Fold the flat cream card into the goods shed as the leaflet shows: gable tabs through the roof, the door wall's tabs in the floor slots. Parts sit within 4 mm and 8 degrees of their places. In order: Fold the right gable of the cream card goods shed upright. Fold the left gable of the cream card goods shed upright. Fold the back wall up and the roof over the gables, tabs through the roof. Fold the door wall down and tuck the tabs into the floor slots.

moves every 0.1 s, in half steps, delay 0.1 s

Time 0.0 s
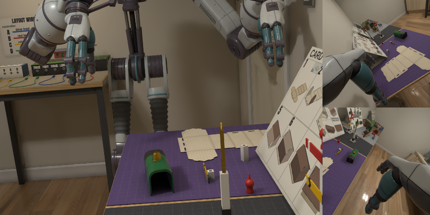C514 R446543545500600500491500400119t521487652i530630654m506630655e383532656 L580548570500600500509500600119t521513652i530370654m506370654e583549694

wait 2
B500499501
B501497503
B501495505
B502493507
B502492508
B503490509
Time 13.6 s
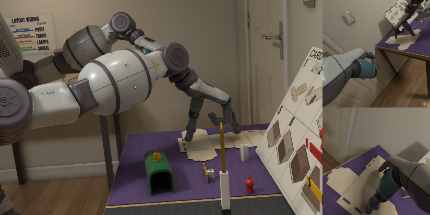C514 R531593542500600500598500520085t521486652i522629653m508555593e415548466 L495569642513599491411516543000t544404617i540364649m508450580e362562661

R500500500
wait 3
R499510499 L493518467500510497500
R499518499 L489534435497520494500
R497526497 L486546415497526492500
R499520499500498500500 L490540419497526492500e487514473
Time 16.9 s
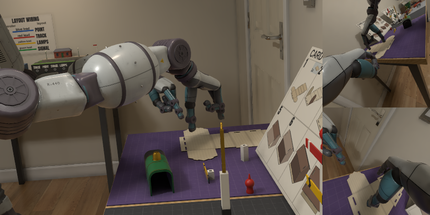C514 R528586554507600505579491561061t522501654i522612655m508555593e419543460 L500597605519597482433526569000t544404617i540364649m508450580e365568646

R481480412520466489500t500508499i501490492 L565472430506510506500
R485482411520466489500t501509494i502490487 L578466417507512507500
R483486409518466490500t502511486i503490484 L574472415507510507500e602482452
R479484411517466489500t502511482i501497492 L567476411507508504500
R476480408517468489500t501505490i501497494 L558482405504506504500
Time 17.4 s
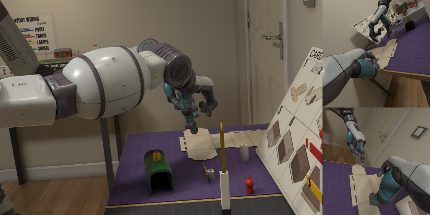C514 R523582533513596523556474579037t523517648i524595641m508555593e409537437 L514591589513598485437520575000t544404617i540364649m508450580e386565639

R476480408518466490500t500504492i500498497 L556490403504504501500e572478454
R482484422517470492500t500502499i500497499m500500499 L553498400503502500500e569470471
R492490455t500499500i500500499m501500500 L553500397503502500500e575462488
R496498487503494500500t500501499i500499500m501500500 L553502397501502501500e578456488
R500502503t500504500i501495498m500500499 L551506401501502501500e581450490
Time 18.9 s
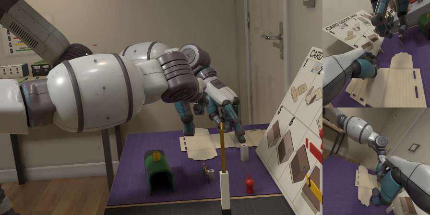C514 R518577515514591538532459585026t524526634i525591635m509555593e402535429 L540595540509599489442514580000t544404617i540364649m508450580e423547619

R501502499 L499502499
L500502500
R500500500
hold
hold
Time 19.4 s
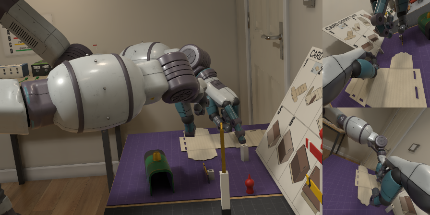C514 R518577515514591538532459585026t524526634i525591635m509555593e402535429 L540596540509599489442514580000t544404617i540364649m508450580e423547619

L500510500
L501518504
L503526506500502500500
L504522507
L501516518
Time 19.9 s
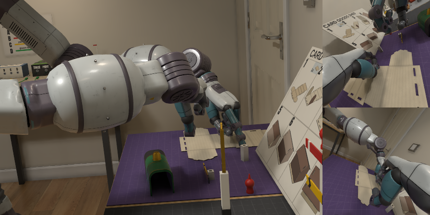C514 R518577514514591538533459585026t524526634i525591635m509555593e402535429 L541599540509599489443514581000t544404617i540364649m508450580e423547619

L500506534
L498502544
L497500545
L498500544
L500500545
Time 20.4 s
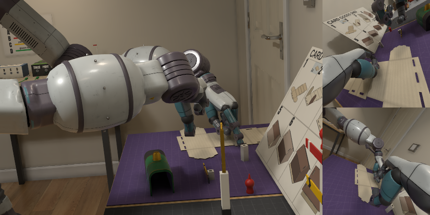C514 R518577515514591538533459585026t524526634i525591635m509555593e402535429 L541601549509599489443514581000t544404617i540364649m508450580e421548623

L500502542
L500502542
R504506504 L500502545
R510510507501498499500 L498500544i500501501
R513516510503496500500 L500502542
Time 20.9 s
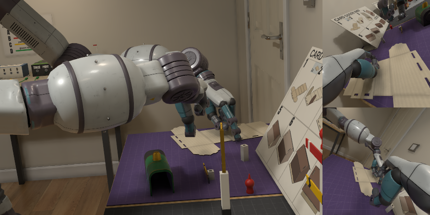C514 R519578515514591538532459585026t524526634i525591635m509555593e402535429 L541601560509599489443514581000t544404617i540363649m508450580e420548630

R511516509 L500498540501498501500
R511514509501498499500 L491484520499486501500i499502501
R511514511501498499500 L479470501499474499500
R513514510501496499500 L462466507497474497500i500501500
R511514509501496499500 L449470528497480497500
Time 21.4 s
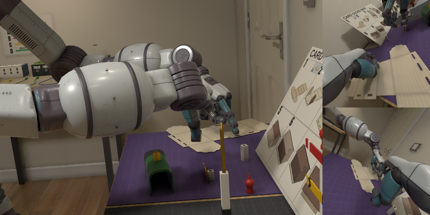C514 R522582517514590540530457585026t524526634i525591635m509555593e405537434 L538597566511599489434515573000t544404617i540364650m508450580e415550635

R513514510501498499500 L438484553497490497500i500499499
R511514511503498500500 L435494568496500496500
R513514510503498500500 L432500576
R513512510501498499500 L433500578496504499500
R513514510501498499500 L430502577496504499500
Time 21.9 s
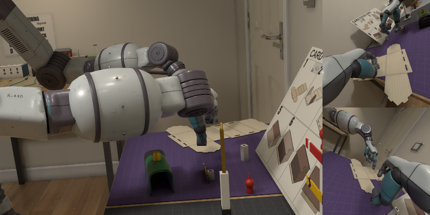C514 R525585520513589543527455585026t524526634i525591635m509555593e409539439 L523593581515598487431519569000t544404617i540364649m508450580e397556650

R511514509501496499500 L430502580496506499500
R511514511 L429502579496506499500
R514512511501498499500 L432502576497504497500
R514514509501498499500 L433518569496506496500
R511516509 L442530561494506497500
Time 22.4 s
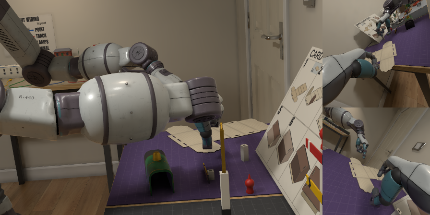C514 R528588523513589545525454585026t524526634i525591635m509555593e412540444 L505594600517597484434524571000t544404617i540364649m508450580e378554668

R507510507500498500500 L463526539
L489510517
L500502500500502500500
hold
hold
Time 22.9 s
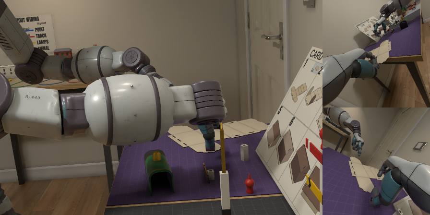C514 R530590524513588545523453585026t524526634i525591635m509555593e414540447 L499597606518596481436526572000t544404617i540364649m508450580e369552675

hold
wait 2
L499500501
R501500501
hold
hold
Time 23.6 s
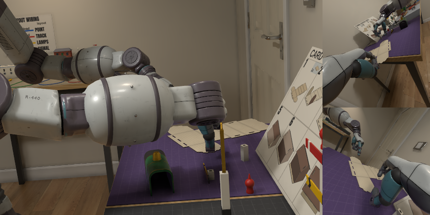C514 R530590524513588545524453585026t524526634i525591635m509555593e414540447 L499597607518597481436526573000t544404617i540364649m508450580e369552675

hold
R500504500500498500500 L492508491500496500500
R501510499501496501500 L482516484500492500500
R504512499501494501500 L476522479500488500500
R506510497500494500500 L480518480500488500500
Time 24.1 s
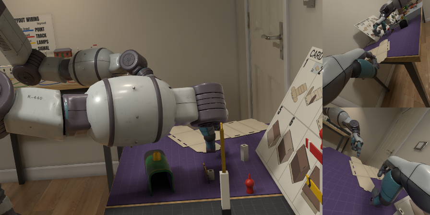C514 R530591524511588546522453585026t524526634i525591635m509555593e415540448 L497600605518597481434526570000t544404617i540364649m508450580e367553674

R507508499499494499500 L489516486
R506512497500494500500 L496518496
R507514499500494500500 L500518500
R506512503e516492510 L500516500
R500506523e508496509
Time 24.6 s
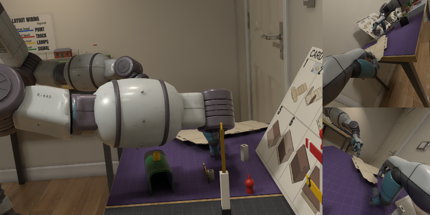C514 R531594523509588546517453586026t524526634i525591635m509555593e419539452 L495604603519597482431526567000t544404617i540363649m508450580e363556672

R494502542e501504510 Li501501501
R487502558500498500500
R487500555
R493496535500500500500 L500494500
R496500513 L501488499i500501500
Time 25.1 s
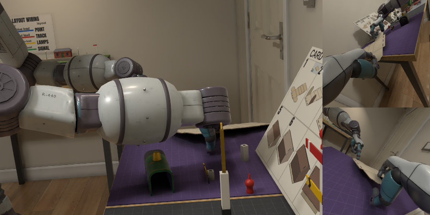C514 R530594534509588546517453587026t524526634i525591635m509555593e419540455 L494605603519597482431526567000t544404617i540364650m508450580e363556671

L501486499
L503482494e501504496
L502468479
L503456458i500499500
L505462436
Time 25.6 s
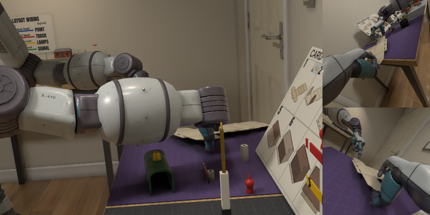C514 R529595535509588546517453587026t524526634i525591635m509555593e419541455 L495599600519597482431526567000t544404617i540365650m508450580e363556671

L503482424
L500498418
L503498421
L505510425
L503526435e507524445
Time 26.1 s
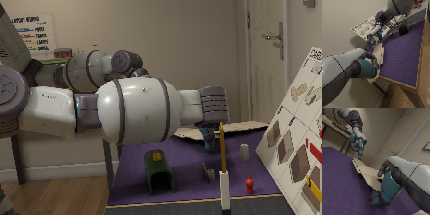C514 R529595535509588546517453587026t524526634i525591635m509555593e419541455 L495595583519597482431526567000t544404617i541364650m508450580e368561661

L502534459
L500532483
L499530499
L497528503
L497520503
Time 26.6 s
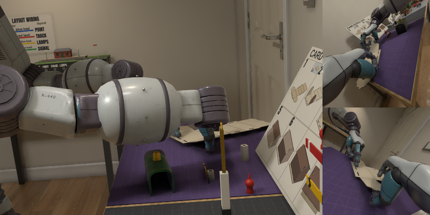C514 R529595535509588546517453587027t524525634i525591635m509555593e419541455 L496602573519596482431526567000t544404617i541362649m508450580e369564653

L499514501
hold
Rt501500499 Li499504501
Li499505501
R501486507 Li499506502
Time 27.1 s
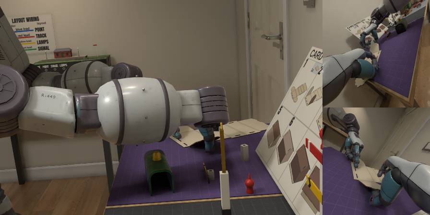C514 R529595535509588546517453587027t524525633i525591635m509555593e419541456 L495604573520596481431528567000t544404617i540360648m508450580e368565653

R499462518
R493448535
R483450548497504500500 Li500507503
R477466559493508501500 Li500508503
R476480566489508503500t500501500e500496492 Li500509503
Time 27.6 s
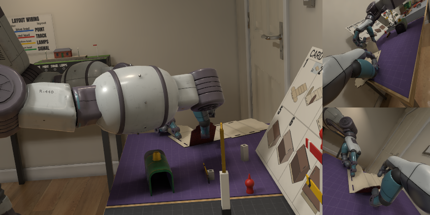C514 R527586543510589545519454587027t525525633i525591635m509555593e418540454 L496604573520596481431528567000t544404617i540360648m508450580e368565653

R477502568484508504500t499501500e507494499 Li500510504
R480522565482512504500e508496503
R483538556479518507500 Li500510504
R488546545479520507500
R496548530480518506500 Li500511504
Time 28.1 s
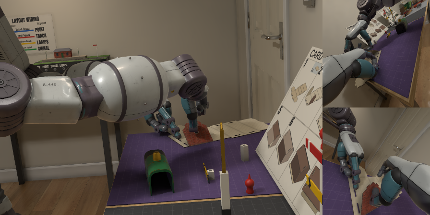C514 R522590558509595529531470590026t524526633i525591635m509555593e420539454 L496604573520596481431528567000t544404617i540362649m508450580e368565653

R497550517484514504500
R500536508490510501500t501499500 Li499511504
Li499512504
R500506503
hold
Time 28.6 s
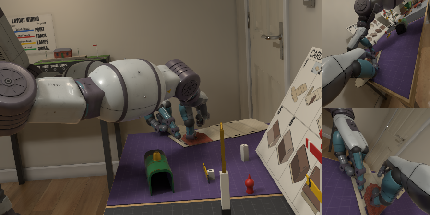C514 R521598561509598519540480590026t523526632i525591635m509555593e421540457 L496604573520596481431528567000t544404617i540363649m508450580e368565653

hold
Rt501499502 Li500512504
hold
hold
Rt502498502
Li499513504
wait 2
R499500499503496500500
R499486499503490500500
R501468490501486499500t502498502
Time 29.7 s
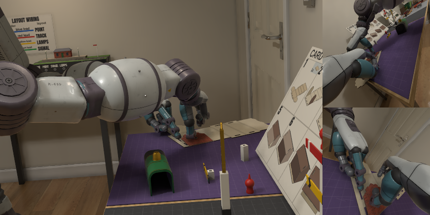C514 R521598561508598519539480590027t524526633i525591635m509555593e421540457 L496604573520596480431528566000t544404617i540363649m508450580e368565653

R507452479501480499500t501499501 Li499513504
R511452463501476501500
R516464451500472503500t500500499 Li499513503
R519478442500472503500t499501499
R520494438500476503500
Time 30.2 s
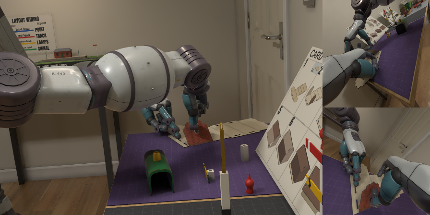C514 R522588554505598520522479595028t526524635i525591635m509555593e425534455 L496603573520596480431528567000t544404617i540365650m508450580e368565653

R516504451501482501500t499501499 Li499512503
R509504475 Li499510503
R503502494
hold
Li499510504
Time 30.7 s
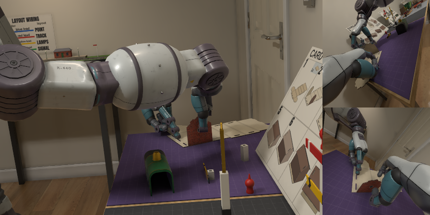C514 R525587545502598522510478597027t525525633i525591635m509555593e428531454 L496603573521596480431528567000t544404617i540366650m508450580e368565653

Li499510504
Li499511504
R501502499 Li499509503
R501504499
hold
Li499508503
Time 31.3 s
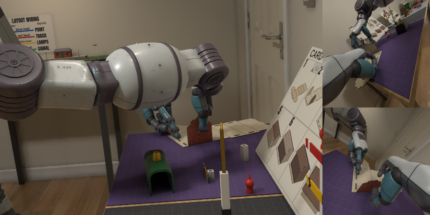C514 R525587545502598521510479597027t525525633i525591635m509555593e428531454 L496603573521596480431529567000t544404617i540366650m508450580e368565653

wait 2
R500470494499514501500 L503502500i499508502
R499442487499528501500 L506492500503500503500
R492434483499534499500e471484433 L501478513499500496500i499507502
R477456486501534499500 L493472532490502487500
R465476493501534499500 L486488557482506482500i500495499
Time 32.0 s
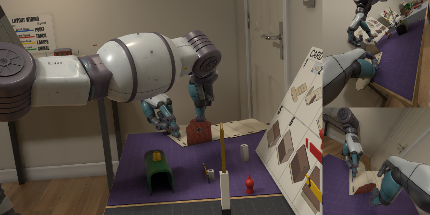C514 R525578542505598520525480595027t525525633i525591635m509555593e425529446 L496601574521596480431529567000t544404617i539372652m508450580e368564654

R458488497503534500500 L487508575477508480500i501493498e459466578
R456494498503534500500 L491524585477508480500i501493498e460470562
R456498496501534499500 L495524581480506480500e457494520
R455500494501532499500 L498518552486504486500i500498499e468508493
R453504493503532500500 L497510520
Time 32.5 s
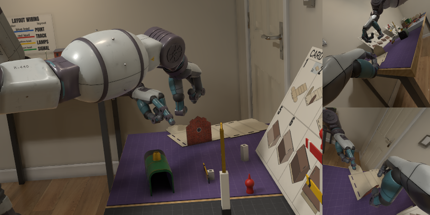C514 R516574541512598518552478583027t525525633i525591635m509555593e413531434 L495601591535586463442551563000t544404617i540365650m508450580e358559668

R470500496501522499500
R487500499
hold
hold
hold
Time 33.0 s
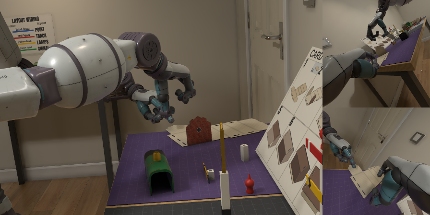C514 R509574540515597517564477574027t525525633i525591635m509555593e405535431 L494602593537584460444555562000t544404617i540364650m508450580e356560666

hold
hold
L499502499
R497502500
hold
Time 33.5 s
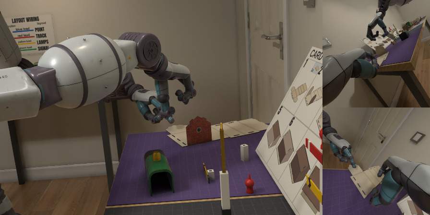C514 R509574540515597517564477574027t525525633i525591635m509555593e406535431 L494602593537584460444554562000t544404617i540364650m508450580e356560667

hold
hold
Rt503502501i500503502
Rt529517504i499521508m499502517
Rt554541496i502549506m497531553
Rt558564479i505573488m497593556
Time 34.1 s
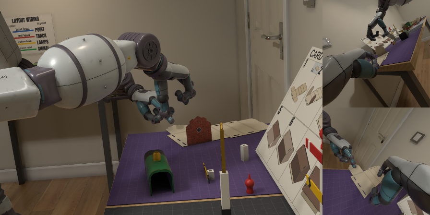C514 R509574540515597517564478574026t531528635i524596638m508554596e405535431 L494602593537584460444554562000t544404617i540364650m508450580e356560666

R500500500t533576461i510560481m499630515
Rt498568457i510533482m501605481
Rt487542471i509514488m501551471
Rt488518488i505503497m500506494
Rt493500504i503493507m500477516
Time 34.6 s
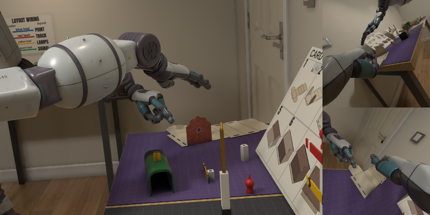C514 R509574540515597517564477574036t581622593i535673624m506686630e405535431 L494602593537584460444554562000t544404617i540364650m508450580e356560666

Rt492488516i503483516m500408524
Rt483479522i503469523m501372479
Rt473477518m501394436
Rt476484511m501450434
Rt484490504i500489505
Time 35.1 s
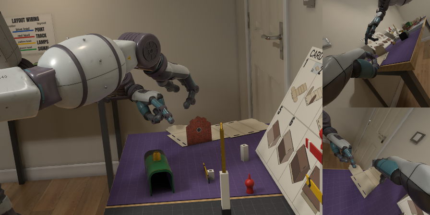C514 R509574540515597517564478574000t560607613i540647644m507558620e405535431 L494602593537584460444554562000t544404617i540364650m508450580e356560666

Rt495495500m500499491
Rt498496501m500501493
R493510499501506501500t500497502 L499506518497502497500
R480526494500518500500t501498501 L496516552489506491500
R468540493500530500500t500499500 L494530579482510484500
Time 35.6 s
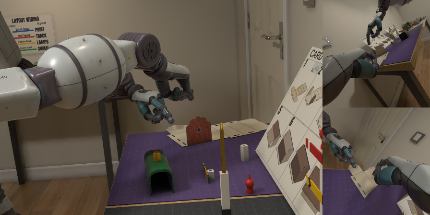C514 R509574540515597517565477573000t544597617i540636649m507550581e405535431 L494603594537583459445555562000t544404617i540364650m508450580e355560666

R462542493500534497500 L494542585479512482500
R462544493500534497500t499500500 L503558565477512480500
R465546493500534497500 L514584531477512483500
R467548496500536497500 L524588485482510487500
R469550494499536499500 L533558442
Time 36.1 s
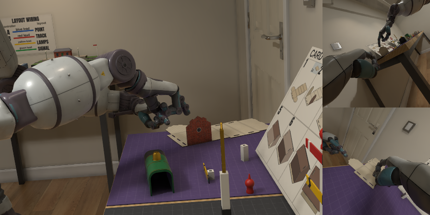C514 R500585538519597513582477552000t544596617i540636649m507550580e389548435 L494615610544568441460573555000t544404617i540364650m508450580e357566654

R473552498499532499500 L531522432499502499500
R484560501499526499500 L519504456
R496560504499518499500e467532541
R501546504
R503530503
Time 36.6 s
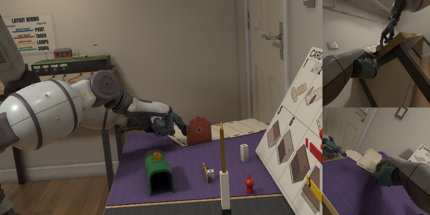C514 R495599537522597508592476531000t544596617i540636649m507550580e375560447 L500622599544564438463577553000t544404617i540364650m508450580e366569644

R501526501
R500520500 L497490500
R499516499 L497464503503500503500
Ri499498501 L499438504510500507500e476486549
Ri499497502 L503418500516500510500e477476571
